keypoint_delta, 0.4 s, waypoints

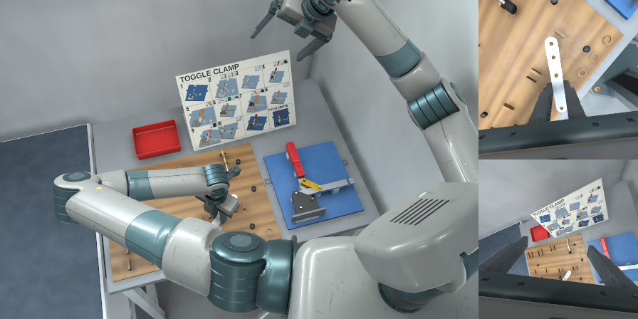R 92 735 777, -39 87 29, 88 45 -14, 128. L -78 1189 483, 0 100 -1, 84 0 -54, 24. Camera 1292, -1 86 51, 100 1 0

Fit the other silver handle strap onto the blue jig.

R500500500 L660495570483500522517500480
